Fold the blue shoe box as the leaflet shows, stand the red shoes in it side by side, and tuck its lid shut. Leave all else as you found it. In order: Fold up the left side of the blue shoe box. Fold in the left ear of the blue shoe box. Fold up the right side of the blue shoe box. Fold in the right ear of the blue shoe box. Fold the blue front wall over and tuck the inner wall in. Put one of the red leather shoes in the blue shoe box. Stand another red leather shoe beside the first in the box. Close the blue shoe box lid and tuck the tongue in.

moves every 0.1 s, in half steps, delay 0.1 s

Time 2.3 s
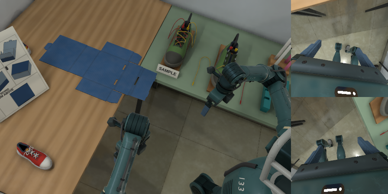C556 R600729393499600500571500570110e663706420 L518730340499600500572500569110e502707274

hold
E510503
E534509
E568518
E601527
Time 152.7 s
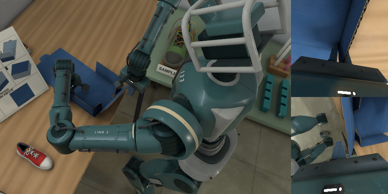C556 R517731404495600503418494557000e552633454 L452761412500600500441501419008e464697338

L499508496499500498497
hold
L500508497498500501497
hold
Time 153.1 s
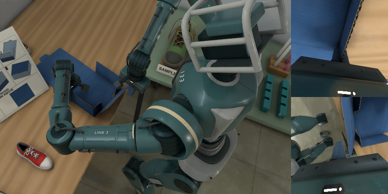C556 R517731404495600503418494557000e552633454 L452761412500600500441501419003e464697338

hold
L500508497500500500504
hold
hold
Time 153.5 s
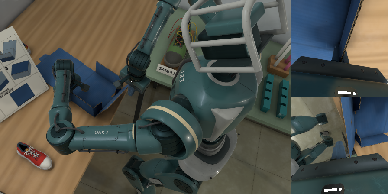C556 R517731404495600503418494557000e552633454 L452761412500600500441501419003e464697338

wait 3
L503508503
L508508509497498500500
L511508514
L516508516
L517508517500502500500
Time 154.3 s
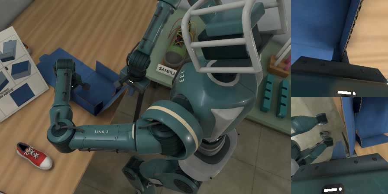C556 R517731404495600503418494557000e552633454 L453761413500600499442499418003e464697340

L515508519
L515508519
L514508517
hold
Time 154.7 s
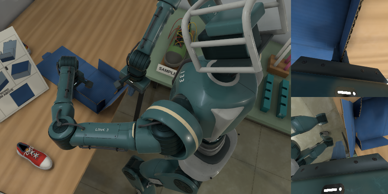C556 R517731404495600503418494557000e552633454 L455761417499600499442499419003e465698343

L507508505499500498500
hold
L504508502
hold
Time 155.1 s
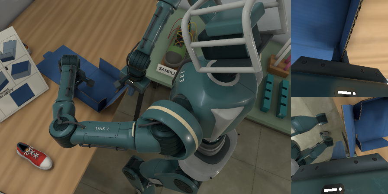C556 R517731404495600503418494557000e552633454 L456761418499600499442499419003e465698344

L504510502
L504512502
hold
hold
L503514500
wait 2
R489498506
R479498512500500503500
R477504516501500504500
R477510519503500503500
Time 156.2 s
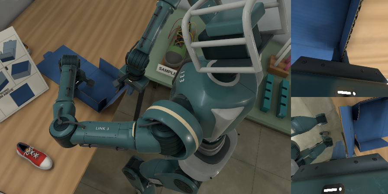C556 R515731406494600503418493557000e552634455 L456761418499600499442499419003e465698344

R472504520503500503500
R469492523503500503514
R468482524504500505506e507492502
R468478524504500505508
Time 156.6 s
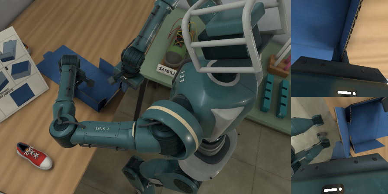C556 R509730410492600505418490557004e552634456 L456761418499600499442499419003e465698344

R463482525
R463494525503500503511
R466504525503500503500
R471510521504500505509
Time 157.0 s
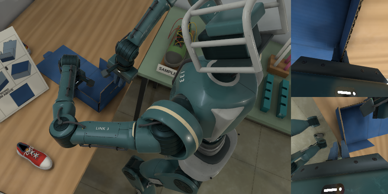C556 R502727415489599508419486557015e552635457 L456761418499600499442499419003e465698344

R476512518e493504495
R480514514504500505510
R482516512504500505500
R482516512502500506511
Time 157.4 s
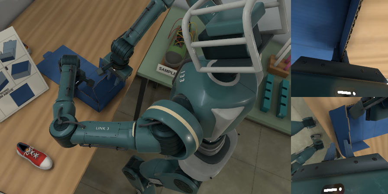C556 R497730418486599510419483556033e551636456 L456761418499600499442499419003e465698344

R483520511501500504500
R486522511503500503500 L503514500
R492518506 L503514500500502500500
hold
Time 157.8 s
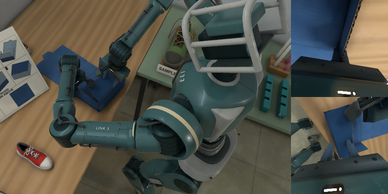C556 R494733420483598511420480556044e549638456 L456761418499600499442499418003e465698344

hold
hold
hold
R500506500500500500510
R498510501
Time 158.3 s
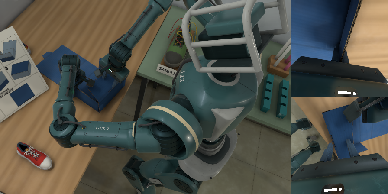C556 R494734420483598512420479556044e549638455 L456761418499600499442499418003e465698344

R495512504501498502500
R492512506503498503500
R494512505
R495512504503500503512
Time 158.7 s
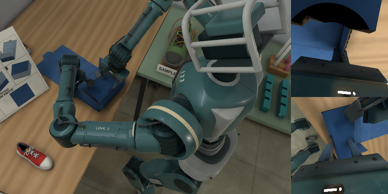C556 R494736421481597513420477555054e549639455 L456761418499600499442499418003e465698344

R494512505503500503500
R494512505504500505500e497506500
R492512506504500505500
R494512505503500503500e497512505
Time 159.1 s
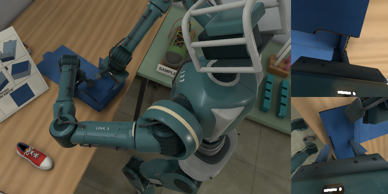C556 R493738421478596515420473554065e548640454 L456761418499600499442499418003e465698344

R495512504503500503512
R497512503503500503500e496512508
R498512501503500503500
R502512499e497514505
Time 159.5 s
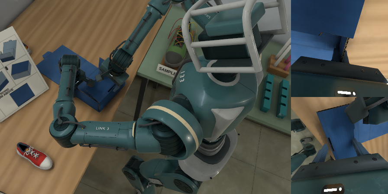C556 R492740422475595517421470554077e547642455 L456761418499600499442499418003e465697344

R503514497501500502500
R503514497501500502500e497514505
R502516499
R502516499
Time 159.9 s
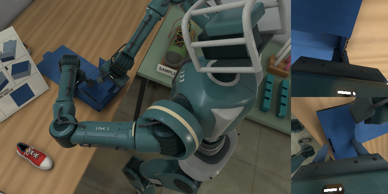C556 R492742422473595518422467553077e546645456 L456761418499600499442499418003e465698344

R500516500
R500516500499500498497
R499516498497500497500
R499516498496500495500
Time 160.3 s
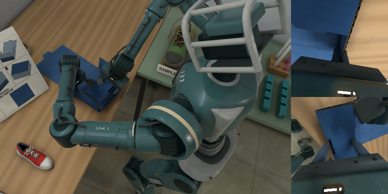C556 R492745422473594518422467553075e545647456 L456761418499600499442499418003e465698344

R499516498495500494495
R500516497495500494500
R500516497494500492500
R502518499492498491495
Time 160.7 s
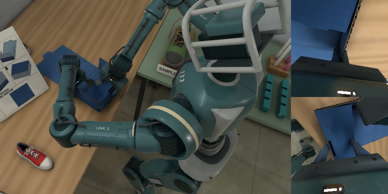C556 R492747422476596516421471554070e545650457 L456761418499600499442499418003e465698344

R502516499492498491500
R502516499492500491500
R502516499494500489500
hold
